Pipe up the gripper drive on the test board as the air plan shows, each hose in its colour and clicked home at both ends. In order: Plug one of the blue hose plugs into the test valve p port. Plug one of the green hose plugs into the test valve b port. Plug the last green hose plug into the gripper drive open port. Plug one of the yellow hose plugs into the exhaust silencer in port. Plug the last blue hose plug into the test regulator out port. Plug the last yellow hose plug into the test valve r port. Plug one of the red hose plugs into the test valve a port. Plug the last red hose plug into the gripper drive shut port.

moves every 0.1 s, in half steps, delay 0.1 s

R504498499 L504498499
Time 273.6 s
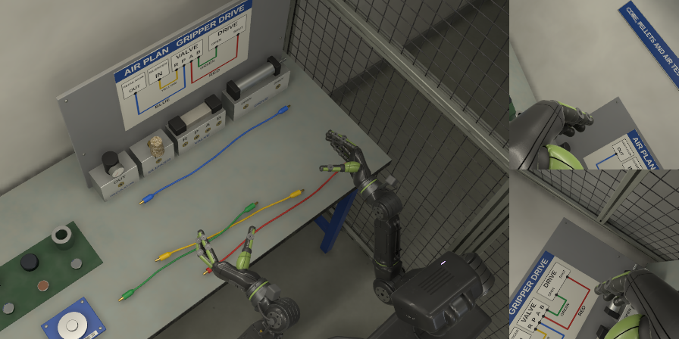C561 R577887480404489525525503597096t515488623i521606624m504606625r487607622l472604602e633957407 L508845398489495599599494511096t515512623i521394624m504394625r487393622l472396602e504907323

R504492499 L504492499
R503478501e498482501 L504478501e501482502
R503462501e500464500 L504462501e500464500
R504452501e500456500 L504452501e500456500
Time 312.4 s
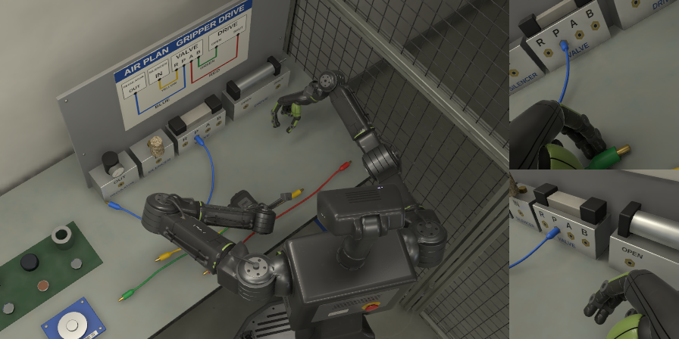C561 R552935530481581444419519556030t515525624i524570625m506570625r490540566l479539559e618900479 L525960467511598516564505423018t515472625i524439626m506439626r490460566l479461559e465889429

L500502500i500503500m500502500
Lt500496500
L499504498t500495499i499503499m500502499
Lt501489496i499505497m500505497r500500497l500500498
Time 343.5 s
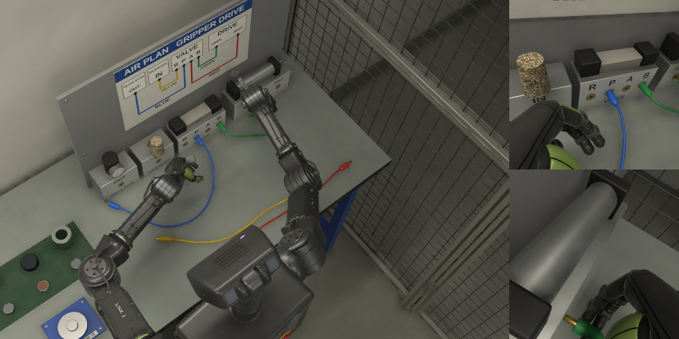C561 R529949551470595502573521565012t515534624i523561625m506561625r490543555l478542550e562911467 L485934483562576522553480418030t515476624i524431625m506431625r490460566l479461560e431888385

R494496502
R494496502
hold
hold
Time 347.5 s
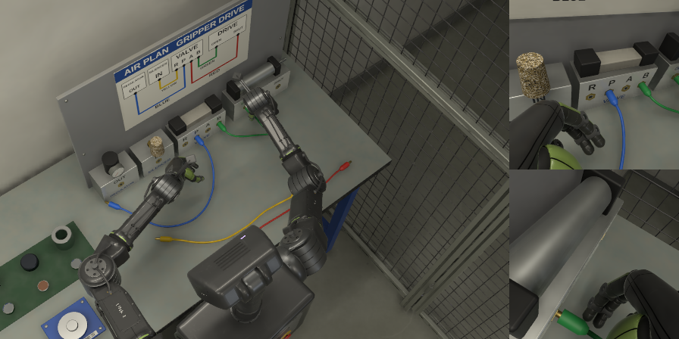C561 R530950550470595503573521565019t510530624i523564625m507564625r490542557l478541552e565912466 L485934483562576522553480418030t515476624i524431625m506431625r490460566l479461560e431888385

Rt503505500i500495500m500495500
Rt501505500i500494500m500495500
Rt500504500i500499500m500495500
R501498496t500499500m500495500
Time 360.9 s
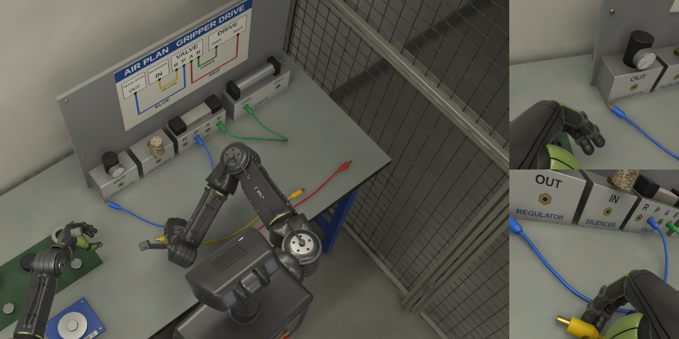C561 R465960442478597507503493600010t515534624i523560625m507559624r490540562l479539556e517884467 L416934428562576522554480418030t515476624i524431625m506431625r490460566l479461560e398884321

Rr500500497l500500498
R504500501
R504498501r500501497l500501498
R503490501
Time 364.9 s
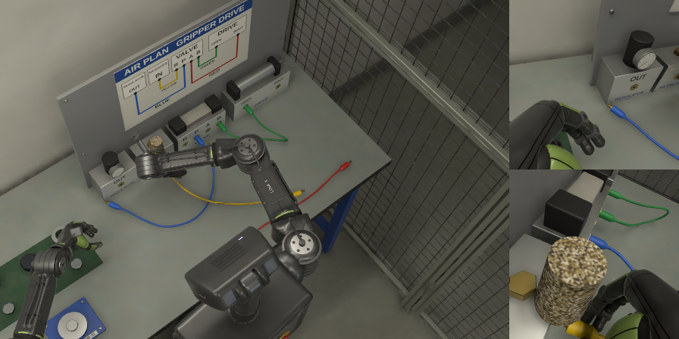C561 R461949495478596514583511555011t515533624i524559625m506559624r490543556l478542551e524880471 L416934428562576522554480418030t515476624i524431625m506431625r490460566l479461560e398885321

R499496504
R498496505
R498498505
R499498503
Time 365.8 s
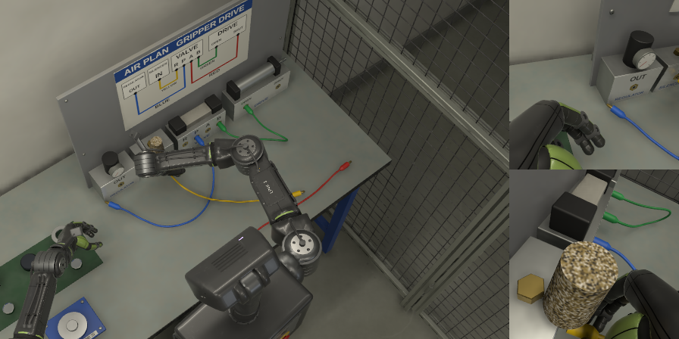C561 R460949496478597514583511555010t514534624i524559625m506559624r490543556l478542551e523881470 L416934428562576522554480418030t515476624i524431625m506431625r490460566l479461560e398885321

Rt505528488i498486494
R501498502i498486494m499487493
hold
R498498505503500501500
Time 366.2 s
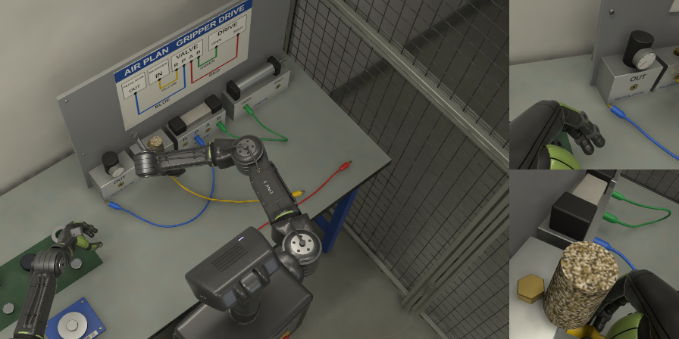C561 R460949496478597514583511555009t514534624i524558625m506558623r490543556l478542551e523881470 L416934428562576522554480418030t515476624i524431625m506431625r490460566l479461560e398885321

R494498508t504530487i497486495m500488495
R493496511503500503500
R490496514
R489496512
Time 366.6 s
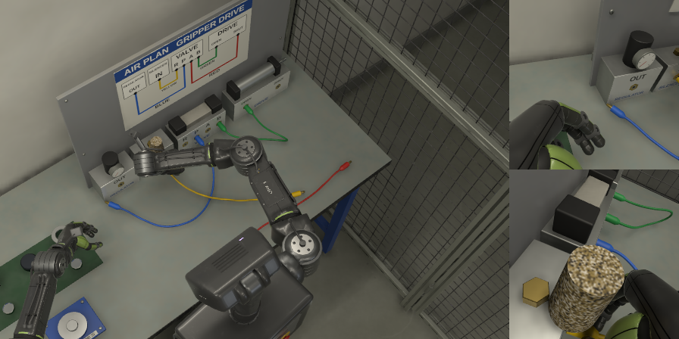C561 R460949498478596515583511555009t513535624i523558625m507559624r490543556l478542551e522881470 L417934428562576522554480418030t515476624i524431625m506431625r490460566l479461560e398885321

R488496513502498506500
R489496517495500517500
R489496518489500523500
R487496517501498508500
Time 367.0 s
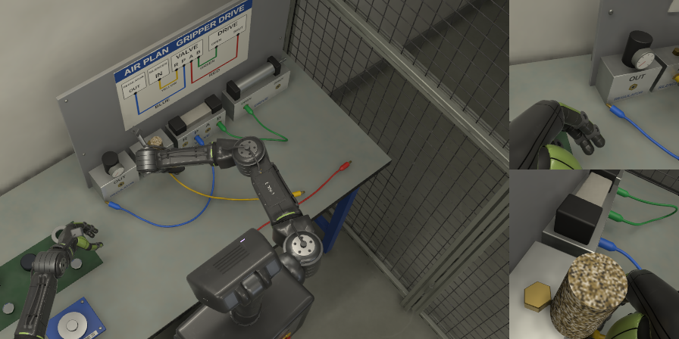C561 R459949498472595512583518554009t512535624i523558625m507559624r490543556l478542551e523881470 L417934427562576522553480418030t515476624i524431625m506431625r490460566l479461560e398885321

R483494517516498490500
R480494515516500490500
hold
R484496516
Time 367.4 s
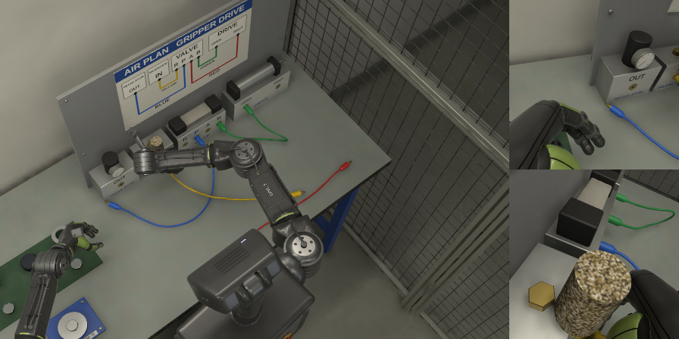C561 R458949499476596517583511555009t511535624i523558625m507560624r490543556l478542551e521882469 L417934427562576522554480418030t515476624i524431625m506431625r490460566l479461560e398885321

hold
R494496508501498502500
R499498503500498500500
hold
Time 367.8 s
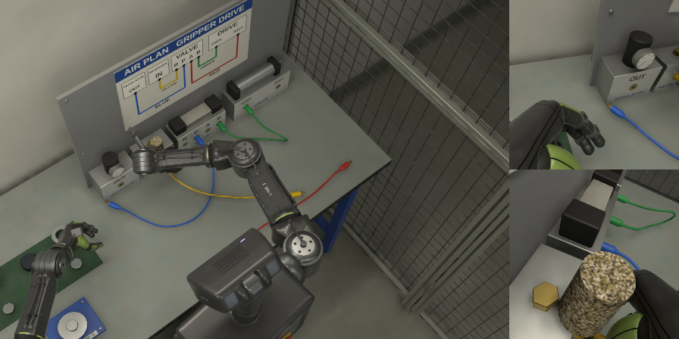C561 R458949499477596516583511555009t511535624i523558625m507559624r490543556l478542551e520882469 L417934427562576522554480418030t515476624i524431625m506431625r490460566l479461560e398885321

R497498503
hold
hold
Rt505523491i498489496m498489496
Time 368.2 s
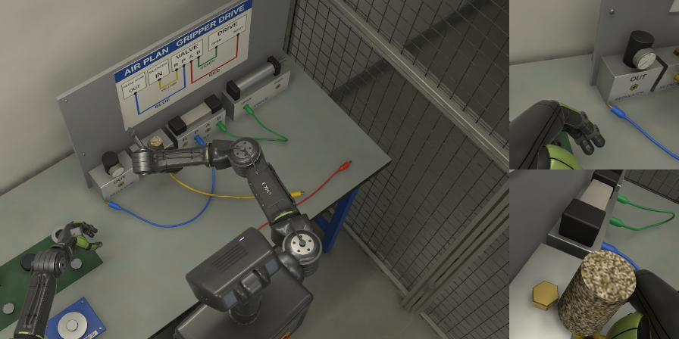C561 R458949499477596516583510555009t512535624i523558625m507559624r490543556l478542551e521882469 L416934428562576522554480418030t515476624i524431625m506431625r490460566l479461560e398885321

Rt501508498i499496499m499496499
Rt500499500i500501500m500501500
R499498503498500501500t500497500i500503500m501503500
Rt501496500i500505500m501505500
Rt503490500i500511500m501511500r500499502l501498502
Rt503491500i501509500m500512500r500498506l500499503
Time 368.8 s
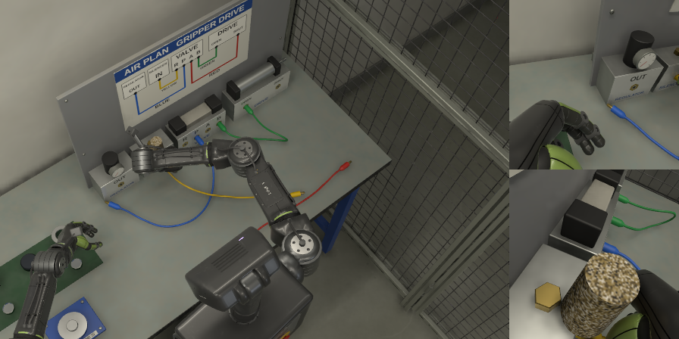C561 R458949500477596515583511555015t511532624i523561625m507563624r490543556l478542551e521882469 L416934428562576522554480418030t515476624i524431625m506431625r490460566l479461560e398885321

Rt503494500i501506500m499505501r500499504l501498506
Rt502499500m499499501r500499503l500499503
Rr500500502
R502494499l500500502
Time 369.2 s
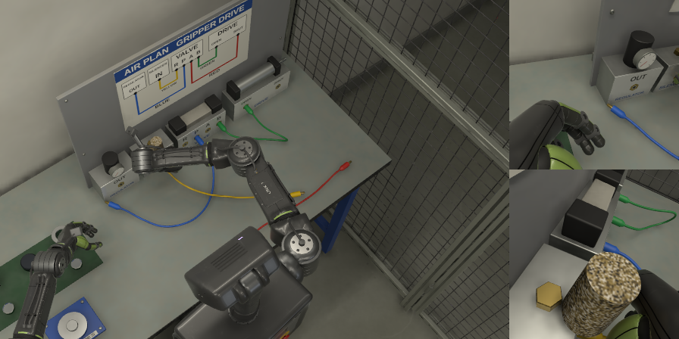C561 R458949499477596515583511555032t515524624i524570625m506571625r490541561l479540556e521881469 L416934428562576522554480418030t515476624i524431625m506431625r490460566l479461560e398885321

R508478493r500500502
R514456485503498501500r500500502e516472509
R506442468508494504500r500500502l500500502e518462509
R492438452512490509500r500500502
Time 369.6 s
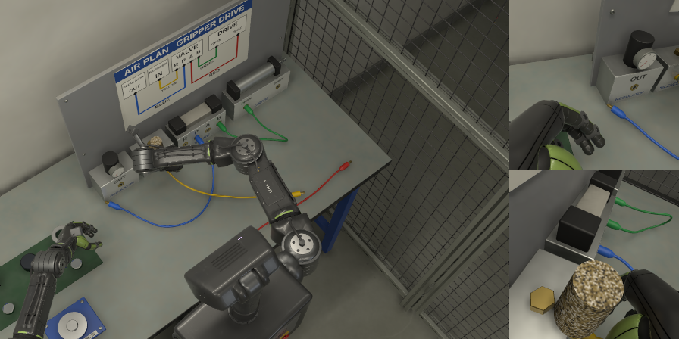C561 R459944498477596516583511555030t515524624i524570625m506569625r490541563l478540558e523878470 L416934428562575522554480418030t515476624i524431625m506431625r490460566l479461560e398884321

R474452443516482509500r500500502
R461474442518476509500l501499501
R447486438520474508500
R440492436517472505500e450496477
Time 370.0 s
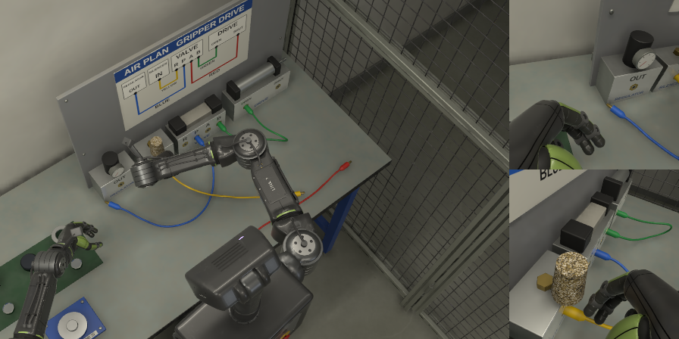C561 R453934487468592523574509567030t515524624i524570625m506569625r490541566l478539559e523874471 L417934428562576522554480418030t515476624i524431625m506431625r490460566l479461560e398884321

R437496435511470496500e443494471
R435500436505470490500e436498463
R440506443500474483500e437500458
R447516451499476479500
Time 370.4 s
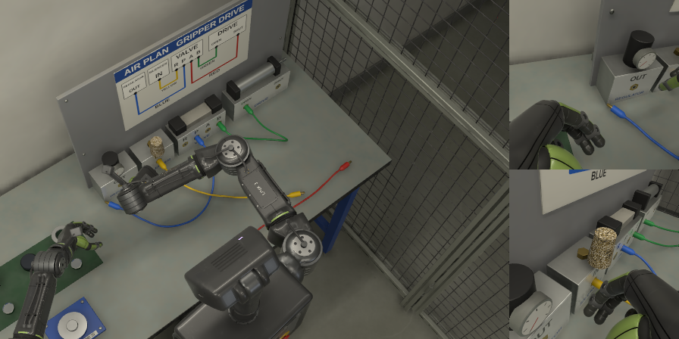C561 R439934473465590524558501582030t515524624i524570625m506569625r490541566l479539560e511873464 L416934428562575522554480418030t515476624i524431625m506431625r490460566l479461560e398884321

R455532463496476476500
R465544472494478477500
R476548481495484480500
R485542488497490486500
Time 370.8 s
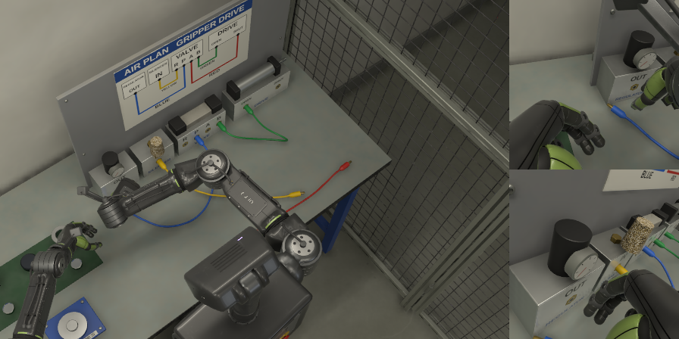C561 R429941464478596516542495591030t515524624i524570625m506569625r490541566l479539560e499876455 L416934428562575522554480418030t515476624i524431625m506431625r490460566l479461560e398884321

R495524493
hold
R504498501498500501500
hold
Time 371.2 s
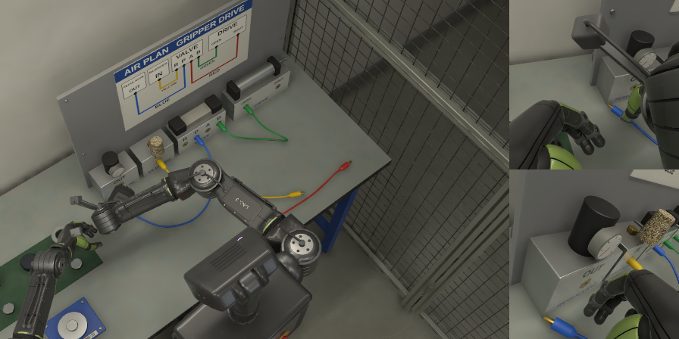C561 R427947462483598514538493592030t515524624i524570625m506569625r490541566l479539560e496880451 L416934428562575522554480418030t515476624i524431625m506431625r490460566l479461560e398884321

hold
R500508506
R496520514
R496532518502502499500
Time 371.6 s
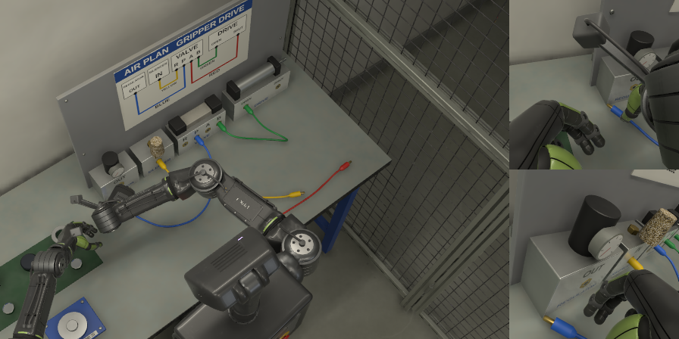C561 R426948463484598513538494592030t515524624i524570625m506569625r490541566l479539560e496880451 L416934428562576522554480418030t515476624i524431625m506431625r490460566l479461560e398884321

R494538519501504502500
R496536512e495538485
R498530505500502500500e494540483
R501526502e497534484
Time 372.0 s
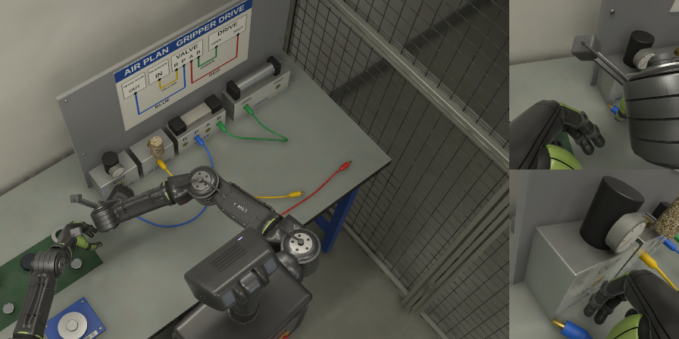C561 R425956467483598513539494592030t515524624i524570625m506569625r490541566l479539560e495887448 L416934428562575522554480418030t515476624i524431625m506431625r490460566l479461560e398884321

R502520499e498526488
R504510501
hold
Rt500499501
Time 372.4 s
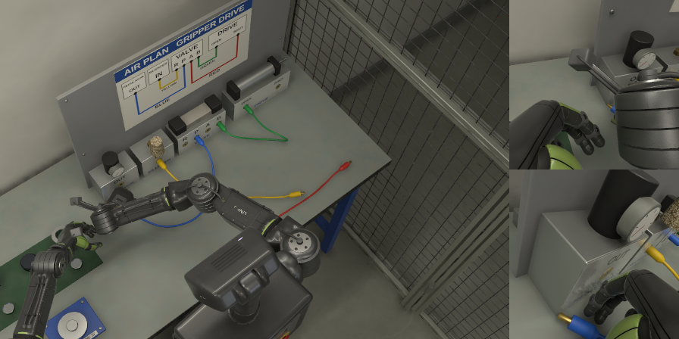C561 R424960467484598513540494591029t515525624i524570625m506569625r490541566l479539560e495892447 L416934427562576522554480418030t515476624i524431625m506431625r490460566l479461560e398884321

hold
Rt500504501i500494500m500494500
R505504502t500506500i500493500
R503500503502502499500t501507499i499496500m500496499r500500499l500500499e502510495
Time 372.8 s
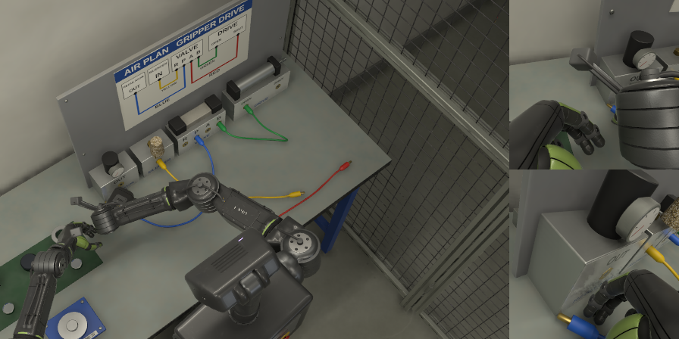C561 R424959467483598513540494592026t515526625i524567625m506567626r490541566l479539560e495892447 L416934427562575522554480418030t515476624i524431625m506431625r490460566l479461560e398884321

Rt501515496i499494498m500493497r500500497l500500497
Rt501518495i499492498m500492497l501500497
R504500501t501514496i499493498r500500497
Rt501509498i499496499m499495499r500500497l501501497
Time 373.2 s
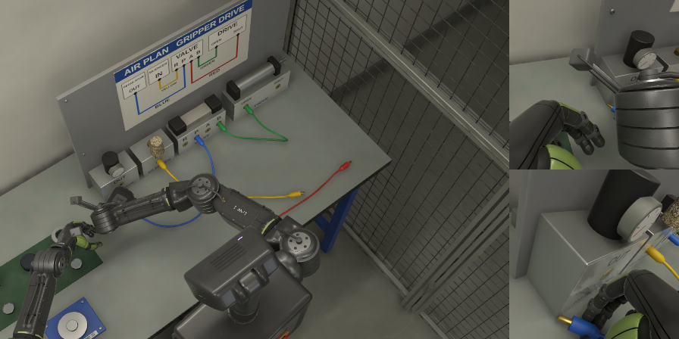C561 R424960467484598514541494591011t516535623i523561625m507561624r490541563l479539557e495893447 L416934428562575522553480418030t515476624i524431625m506431625r490460566l479461560e398884321

R504500499t501510497i499495498m499494498
Rt501511496i499494498r500500497
Rt501513495i499493498m500493497r500500497l500500498
Rt501513496m500493498l500500498
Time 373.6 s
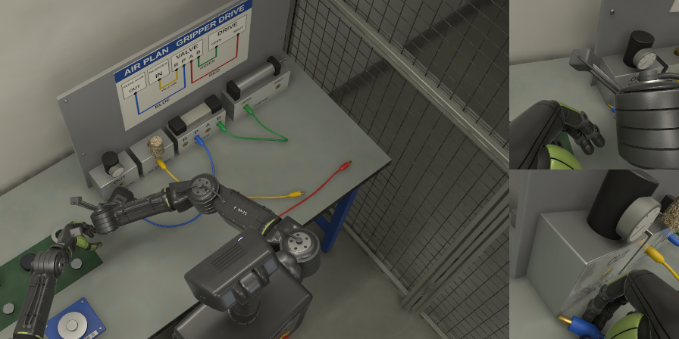C561 R424960467484598514541493591011t516535623i523561624m506561624r490541560l479540555e495893446 L416934428562576522554480418030t515476624i524431625m506431625r490460566l479461560e398884321

R504498499r500501497l500500498
R506494498
R509488495
R510478492t501514495i500492498m500492497r499501499l500501499
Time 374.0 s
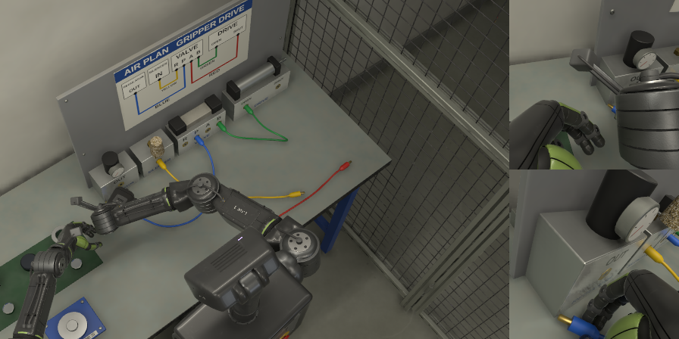C561 R425959467484598514541493591011t516535623i523561625m506560625r490541557l479540552e495893447 L416934428562575522554480418030t515476624i524431625m506431625r490460566l479461560e398884321

R508470493498506505500
R505466496494514508500
R506462500494522513500r500501499l500501499
R506460500493526515500
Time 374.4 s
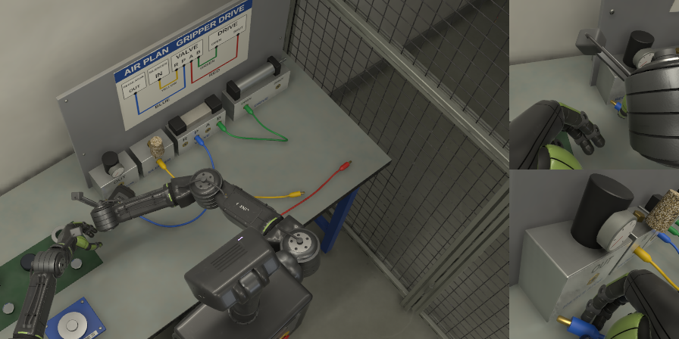C561 R425953466481597513547498588010t516535623i524560625m507560625r490542557l478541551e496890449 L416934428562575522554480418030t515476624i524431625m506431625r490460566l479461560e398884321

R508460497491528518500
R512462492491528518500
R519470483491528518500
R526482476489530518500e516500516
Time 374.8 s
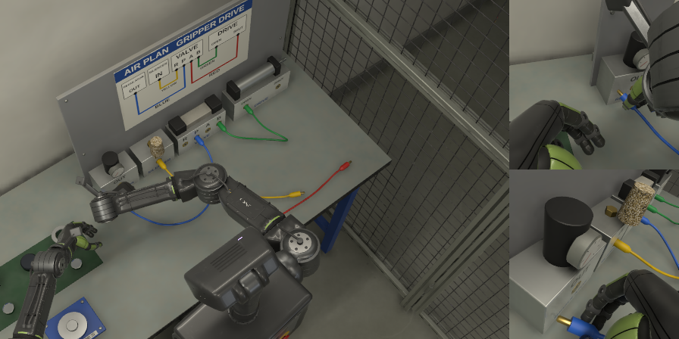C561 R427945465471595512564510576010t516535623i524560625m507560625r490543556l478541551e498888452 L416934428562575522554480418030t515476624i524431625m506431625r490460566l479461560e398884321

R534496477489530517500
R543504485489528512500
R560518502491520503500
R569526521492510494500
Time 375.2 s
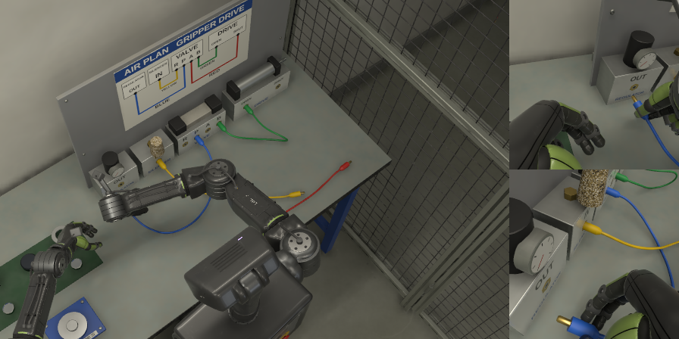C561 R434945461463592512577523560010t516535623i524560625m507560625r490543556l478541551e504890456 L416934428562575522554480418030t515476624i524431625m506431625r490460566l479461560e398884321

R537524534495502493500
R498518537496500495500
R484510522
hold
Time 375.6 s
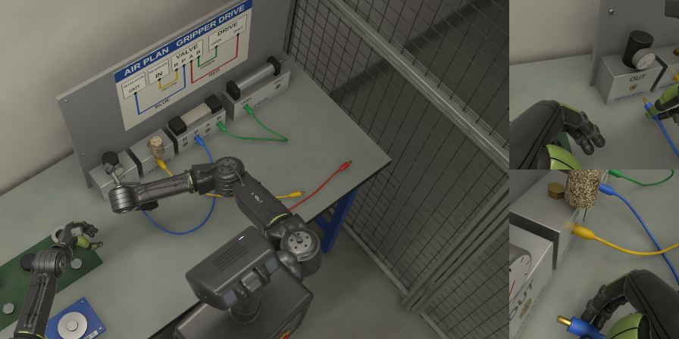C561 R440950468467594510580522556010t516535623i524560625m507560625r490543556l478541551e509893460 L417934428562576522554480418030t515476624i524431625m506431625r490460566l479461560e398884321

hold
hold
hold
hold
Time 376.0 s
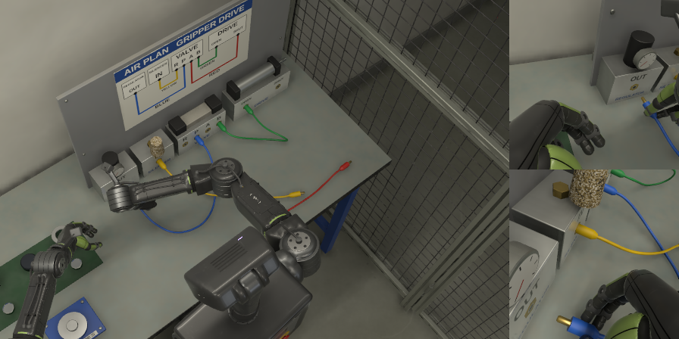C561 R439950468467594510579522557010t516535623i524560625m507560625r490543556l478541551e509893459 L416934428562575522554480418030t515476624i524431625m506431625r490460566l479461560e398884321

R493494511496500495500
R486492520490502491500t502514495
R482490521488502491500
R484490520488502491500
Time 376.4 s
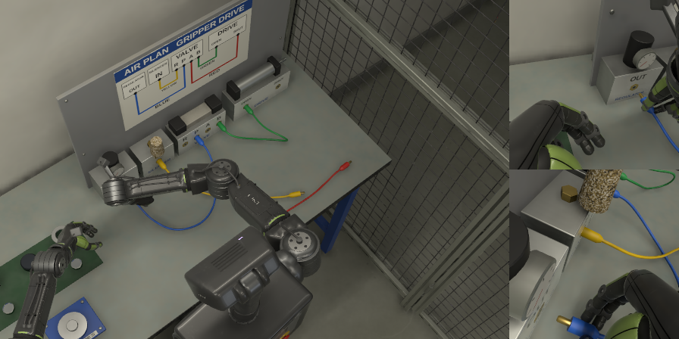C561 R437950470472596505581521555010t516535623i524560625m507560625r490543556l478541551e506892458 L416934428562576522554480418030t515476624i524431625m506431625r490460566l479461560e398884321

R489492517
R495496510
R500498506
R502496506
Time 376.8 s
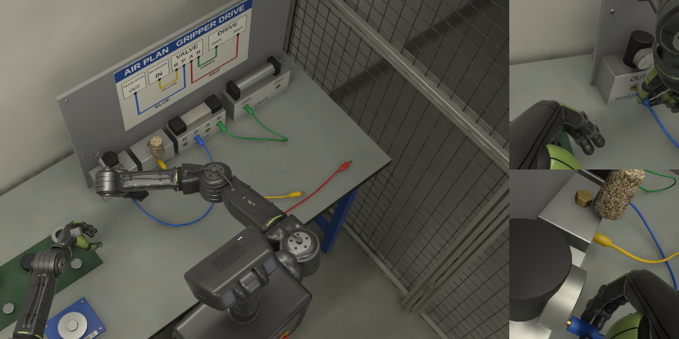C561 R434949473475597502582520554010t516535623i524560625m507560625r490543556l478541551e501890454 L416934428562575522554480418030t515476624i524431625m506431625r490460566l479461560e398884321

R499496504
R499498503
R498498505
R496498508
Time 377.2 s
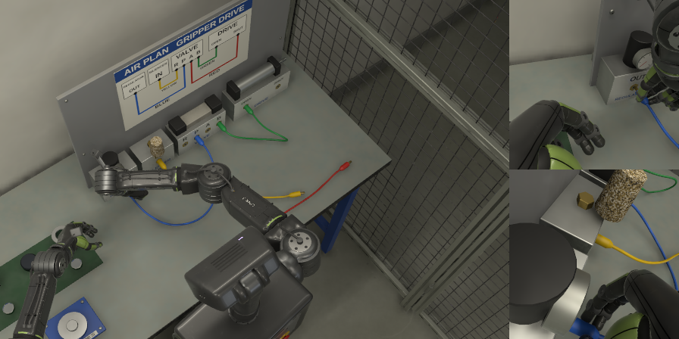C561 R434949474475597502582520554010t516535623i524560625m507560625r490543556l478541551e500890453 L416934428562576522554480418030t515476624i524431625m506431625r490460566l479461560e398884321

hold
hold
Rt504514495i498493498m499491496
hold
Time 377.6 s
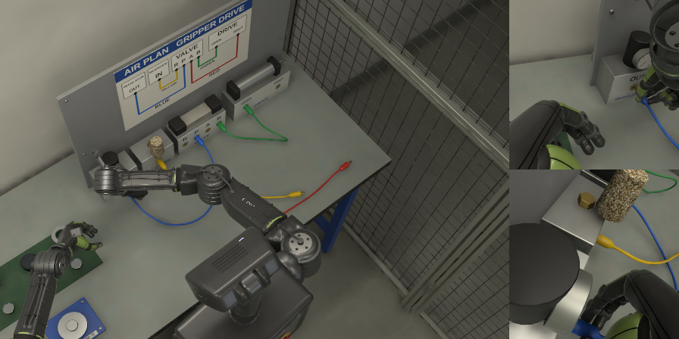C561 R434949474475597501582520554010t515535623i524560625m507560625r490543556l478541551e500890453 L417934427562576522554480418030t515476624i524431625m506431625r490460566l479461560e398884321

hold
R504500499498500501500
R508502493497498499500
R509502495
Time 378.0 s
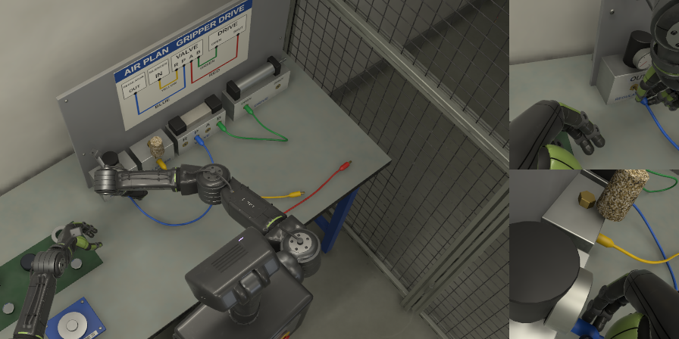C561 R434949474475597501582521554010t517535624i523561625m506559625r490543556l478541551e500890453 L416934428562575522554480418030t515476624i524431625m506431625r490460566l479461560e398884321

hold
R504498499
R501498502
R499498504t500515495m500494497
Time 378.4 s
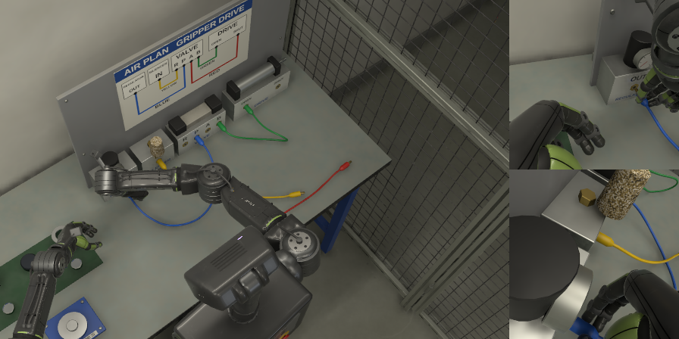C561 R434950473476597500582520554010t518535624i523561625m506559624r490543556l478541551e500890453 L416934428562576522554480418030t515476624i524431625m506431625r490460566l479461560e398884321

R499496504
R498496507
R496498508
R496498508
